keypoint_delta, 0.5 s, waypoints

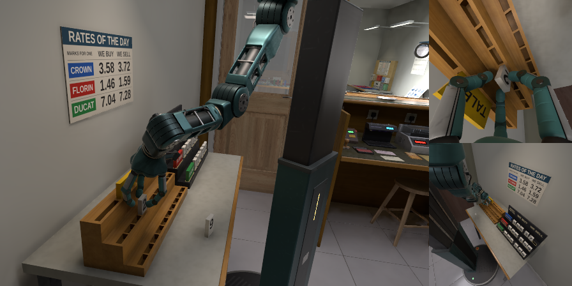R -173 389 656, -22 97 4, 35 12 -93, 34, tips 0 -25 153, 22 13 153, -22 13 152. Base. Camera 503, 2 31 95, 100 -7 0

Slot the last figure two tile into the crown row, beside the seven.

R502498502502501496498499504t500502500i499500500m501499500 B500500500
